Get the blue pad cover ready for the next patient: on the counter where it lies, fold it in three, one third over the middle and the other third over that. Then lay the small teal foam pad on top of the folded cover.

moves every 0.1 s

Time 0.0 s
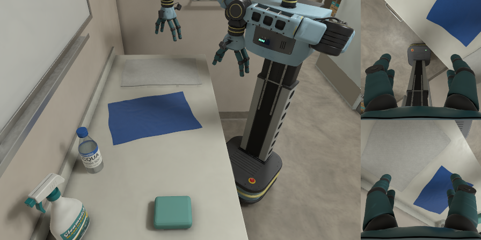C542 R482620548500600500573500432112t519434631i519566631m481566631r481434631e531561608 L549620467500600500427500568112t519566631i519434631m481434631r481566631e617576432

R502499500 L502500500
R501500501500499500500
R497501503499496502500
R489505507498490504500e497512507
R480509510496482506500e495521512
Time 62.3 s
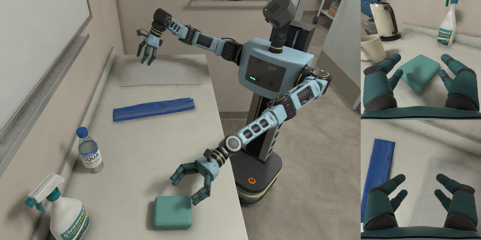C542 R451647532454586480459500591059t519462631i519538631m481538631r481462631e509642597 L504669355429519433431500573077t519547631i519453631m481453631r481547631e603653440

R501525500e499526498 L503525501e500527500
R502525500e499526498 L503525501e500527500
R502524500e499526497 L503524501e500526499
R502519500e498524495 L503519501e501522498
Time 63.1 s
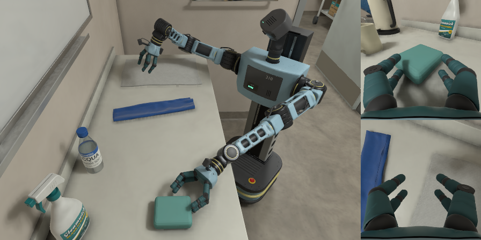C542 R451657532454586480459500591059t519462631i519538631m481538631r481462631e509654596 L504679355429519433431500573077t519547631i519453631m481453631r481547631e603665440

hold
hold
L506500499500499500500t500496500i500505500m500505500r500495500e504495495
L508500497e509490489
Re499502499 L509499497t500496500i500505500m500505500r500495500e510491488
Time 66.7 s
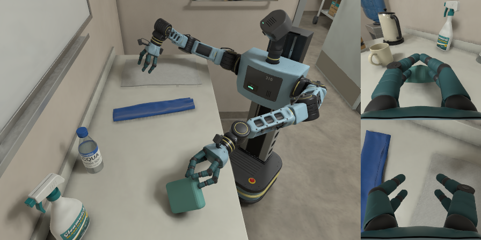C542 R451658532454586480459500591059t519462631i519538631m481538631r481462631e509655596 L510656359429519432431500572000t519504633i519492633m481472631r481524632e619643430

L503500500t500481489i500527484m500526492r500474490
Lt500475483i500536473m500536484r500465482
Li500536474
Lt500476484i500537473m500527486r500474485
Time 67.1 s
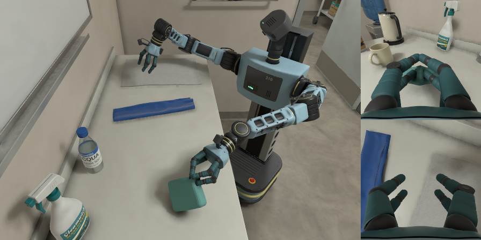C542 R451658532454586480459500591059t519462631i519538631m481538631r481462631e509655596 L511656359429519432431500572000t519502631i519492633m481484629r481511628e619643430

Li500537474m500524488r500477488
Lr500477488
L502499501
L501494504
L499487509
L496478518
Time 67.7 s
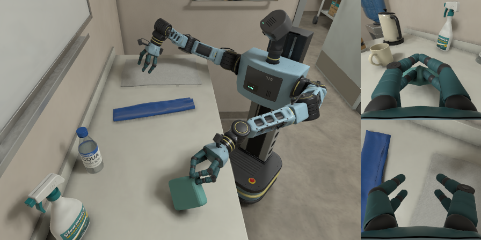C542 R451658532454586480459500591059t519462631i519538631m481538631r481462631e509655596 L510654359429519432431500572000t519502631i519492633m481485628r481510628e619643430

L493471528r500478487
L489474541500504501500
L485480553500509501500
L482490560500513502500e507486503
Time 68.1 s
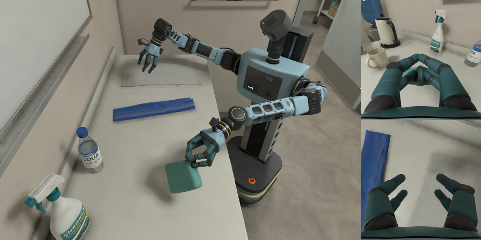C542 R451658532454586480459500591059t519462631i519538631m481538631r481462631e509655596 L506646371427518434433500574000t519502631i519492633m481485628r481510628e620637432

L481496563500515502500e505489502
L481499565499516502500e503492502
L480501566499516502500e500497502
L480501566500516502500e497499503
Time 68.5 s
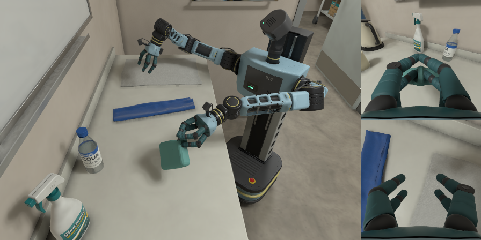C542 R451658532454586480459500591059t519462631i519538631m481538631r481462631e509655596 L500645389418517445444499583000t519502631i519492633m481485628r481510628e621634432

L480501566500516503500e494501504
L480501565500516503500
L480501565500516503500
L480501564499515502500
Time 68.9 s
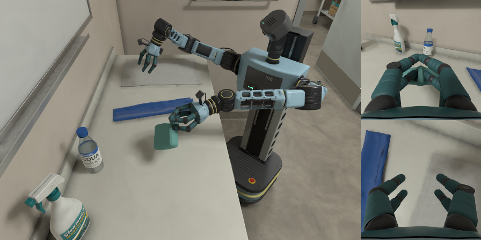C542 R451658532454586480459500591059t519462631i519538631m481538631r481462631e509655596 L492646413408514462462498592000t519502631i519492633m481485628r481510628e619634434

L481500564499515502500
L481500565499515502500e483504511
L480500566500516503500e481505513
L480500566500516503500
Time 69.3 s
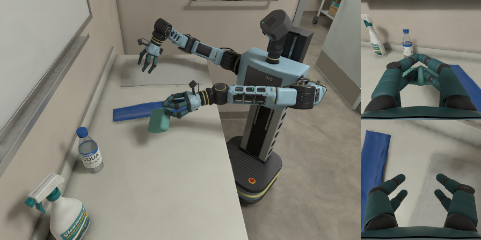C542 R451658532454586480459500591059t519462631i519538631m481538631r481462631e509655596 L486646432404512476475499597000t519502631i519492633m481485628r481510628e614635437

L480501565500516502500
L480501564499516502500
L480500563499515502500
L480500565499515503500
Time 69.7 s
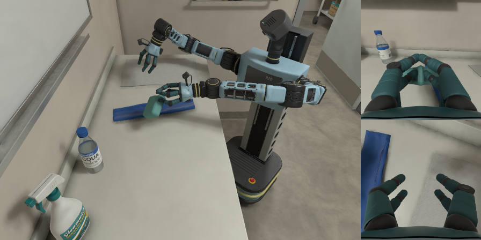C542 R451658532454586480459500591059t519462631i519538631m481538631r481462631e509655596 L478646454401510493493499600000t519502631i519492633m481485628r481510628e607638443

L480500566500516503500
L480500566500516503500e473519529
L480500564500515503500e474519533
L483500555500513503500e477516533
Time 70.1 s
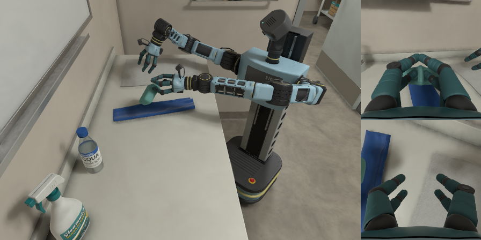C542 R451658532454586480459500591059t519462631i519538631m481538631r481462631e509655596 L470647478401507512512499599000t519502631i519492633m481485628r481510628e599642452

L488499544500510502500e482510530
L493499528500507502500
L498498514
hold
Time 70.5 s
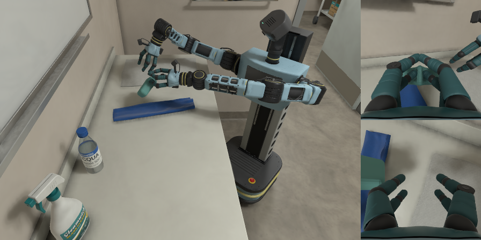C542 R451658532454586480459500591059t519462631i519538631m481538631r481462631e509655596 L466647489402506521521499598000t519502631i519492633m481485628r481510628e594645459

hold
hold
hold
L505504499
L508509497499501500500
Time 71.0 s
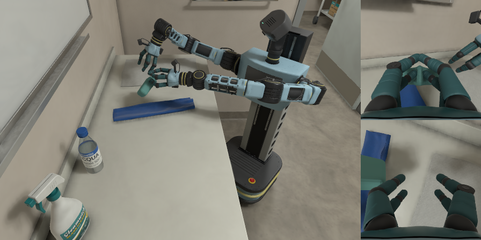C542 R451658532454586480459500591059t519462631i519538631m481538631r481462631e509655596 L466647490403505522522500598000t519502631i519492633m481485628r481510628e594645459

L513516495499502500500
L517519493499504500500
L522522491500505499500
L524522489499507497500e515509471
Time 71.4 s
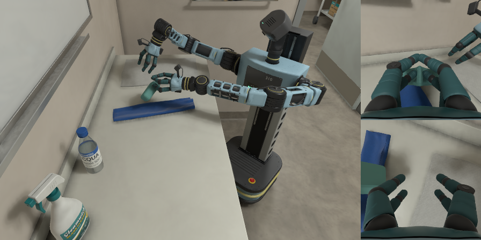C542 R451658532454586480459500591059t519462631i519538631m481538631r481462631e509655596 L469652489403505524524500597000t519502631i519492633m481485628r481510628e597651451

L525523486499510496500
L524523484498512495500
L522525482498513494500
L520526480498513494500
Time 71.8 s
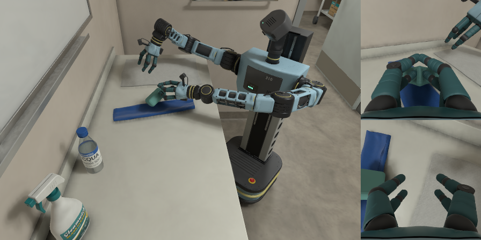C542 R451658532454586480459500591059t519462631i519538631m481538631r481462631e509655596 L478660484407510536536501593000t519502631i519492633m481485628r481510628e603649443

L517527478498514494500
L514528477498514495500
L511528480498512495500
L508527484498510496500
